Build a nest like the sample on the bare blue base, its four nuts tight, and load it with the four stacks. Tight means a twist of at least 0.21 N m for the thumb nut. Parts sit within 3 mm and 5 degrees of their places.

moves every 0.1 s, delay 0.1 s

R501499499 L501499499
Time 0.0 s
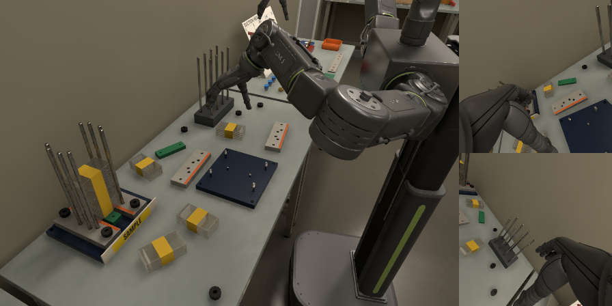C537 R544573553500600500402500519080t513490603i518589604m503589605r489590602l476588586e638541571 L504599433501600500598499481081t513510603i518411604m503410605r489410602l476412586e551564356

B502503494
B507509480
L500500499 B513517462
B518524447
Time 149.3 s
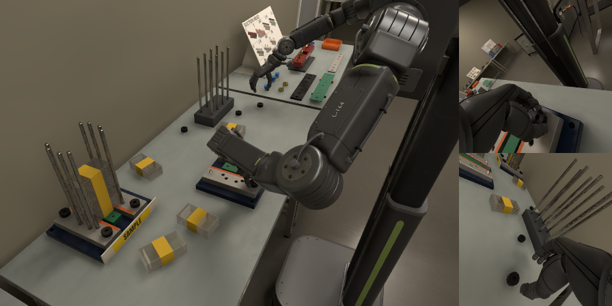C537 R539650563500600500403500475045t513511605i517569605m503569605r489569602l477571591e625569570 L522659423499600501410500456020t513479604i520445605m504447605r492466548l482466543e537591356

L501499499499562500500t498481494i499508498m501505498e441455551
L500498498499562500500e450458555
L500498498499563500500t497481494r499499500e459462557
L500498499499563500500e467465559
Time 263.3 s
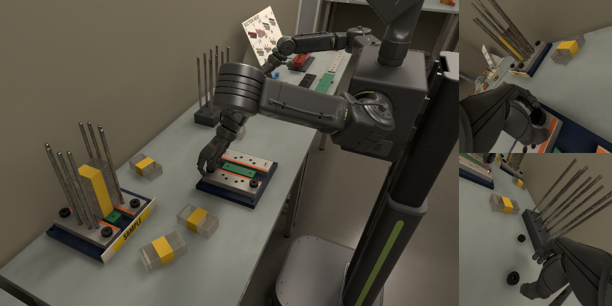C537 R539650564500600500403500475045t513511605i517569605m503569605r489569602l477571591e635600572 L490659439501600500578499563038t512486604i520436605m505435605r492466555l482467550e509569394

hold
Lt500496500i500504500m500504500
Lt500495500i500505500m500505500
Lt500495500i500505500m500505500
Lt500496500i500505500m500505500
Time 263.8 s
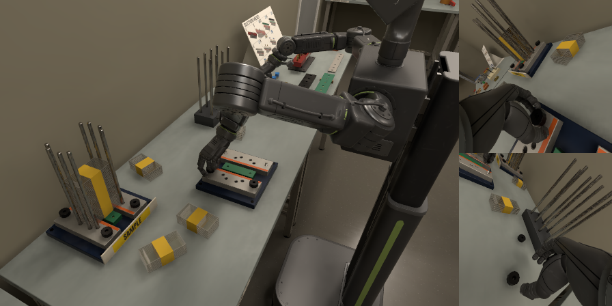C537 R539650564500600500403500475045t513511605i517569605m503569605r489569602l477571591e635600572 L489659439501600500578499563031t512483604i520439605m505439605r492466555l482467550e509569394

Lt500496500i500505500m500505500
Lt500496500i500505500m500505500
Lt500496500i500499500m501500500
Lt500496499i500502499m500502499
Lt501489497i499506498m500505498r500500498l500500498
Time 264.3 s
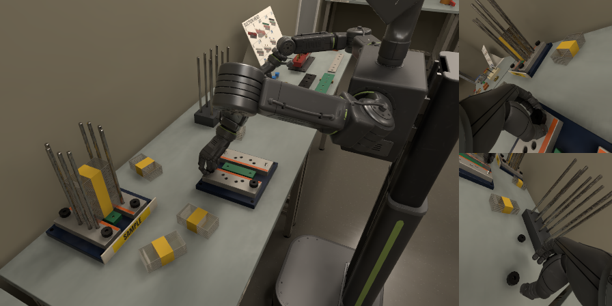C537 R539650564500600500403500475045t513511605i517569605m503569605r489569602l477571591e635600572 L489659439501600500578499563024t513479605i520442606m505443606r492466555l482467550e509569394

Lt502483495i499510498m499509497l501500498
Li499510498r500500497
Lt502483495m500509497l501500498
Li498510497r500500498
Lr500500498l500500498
Lr500500498l500500498
hold
L501500499500502500500r500500498l500500498e501497502
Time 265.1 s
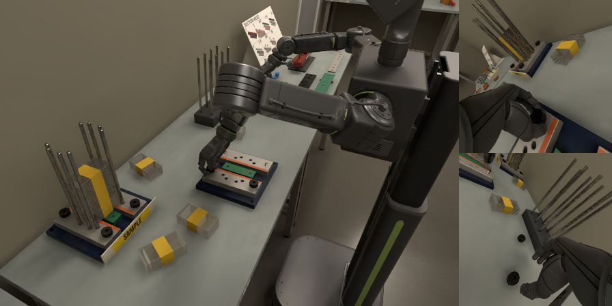C537 R539650564500600500403500475045t513511605i517569605m503569605r489569602l477571591e635600572 L489659439501600500578499563021t513478604i520444605m505444605r492466551l483467546e509569394

L501500499500509500500e502493500
L501500499500519500500e503492494
L501499500500532500500r500499498l500499499e505492483
L501500499500541500500e505498469
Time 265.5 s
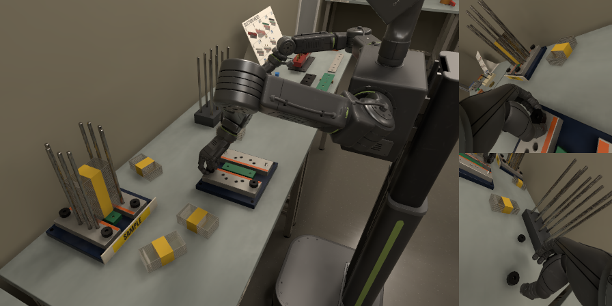C537 R539650564500600500403500475045t513511605i517569605m503569605r489569602l477571591e635600572 L489659439501600499586499551021t513478604i520444605m505444605r492466549l482467544e509567393

L501500500501547500500e506513452
L501500499501548500500e507528438
L502500499501549500500e512538432
L502500499500548500500e516542435
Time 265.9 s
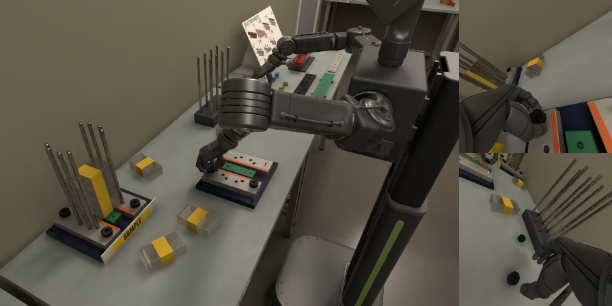C537 R539650563500600500403500475045t513511605i517569605m503569605r489569602l477571591e635600572 L490659439501600499600499499021t513478604i520444605m505444605r492465548l482466543e511570379

L502500500500548500500e520541442
L501499500501548500500e522536451
L501499499501549500500e521530462
L501500499501549500500e517524472
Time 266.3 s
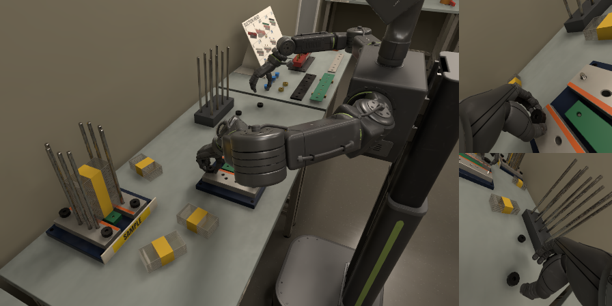C537 R539650563500600500403500475045t513511605i517569605m503569605r489569602l477571591e635600572 L489659439501600498583498445021t513477604i520444605m505444605r492465548l482466543e517583359

L501500499501549500500e511515484
L501500499501548500500e505510493
L501499499502548500500
L501499499502548499500
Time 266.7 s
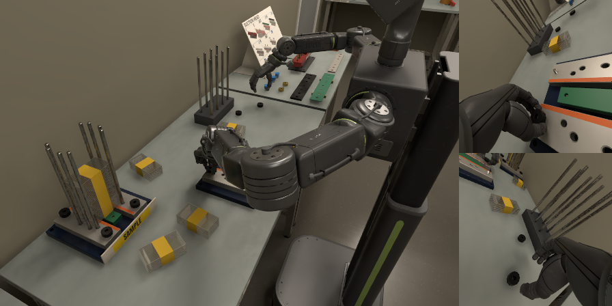C537 R539650564500600500403500475045t513511605i517569605m503569605r489569602l477571591e635600572 L489659438499600497539498408021t513477604i520444605m505444605r492465548l482466543e522590352

L501499500501548499500
L502499500501549499500t500484495r500499499l500499499
L502500500501549499500
L502500500501549499500
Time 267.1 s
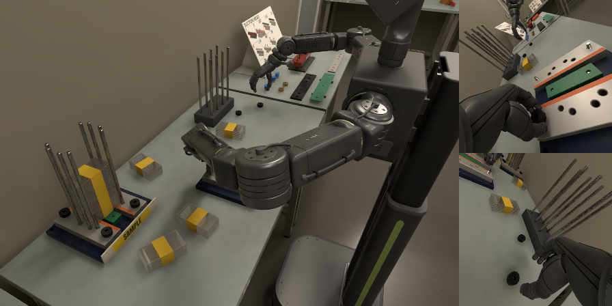C537 R539650564500600500403500475045t513511605i517569605m503569605r489569602l477571591e635600572 L489659438499600498482498402020t513477604i520444605m505444605r492465547l482465543e519592355

L502500500501549500500e480505533
L502500500500549500500e479500537
L502500500500549500500e480498540
Re498502500 L502500500500546500500e482495541
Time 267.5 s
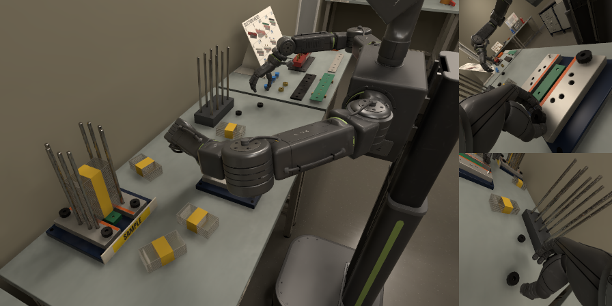C537 R539650563500600500403500475045t513511605i517569605m503569605r489569602l477571591e635600572 L489659438499600500431499428020t513478604i520445605m505445605r492465547l482465542e513594364

L501499500500539500500t500483495i499508498r499499500e486490537
L501499499499529500500e489488531
L501499499499517500500e494490520
hold
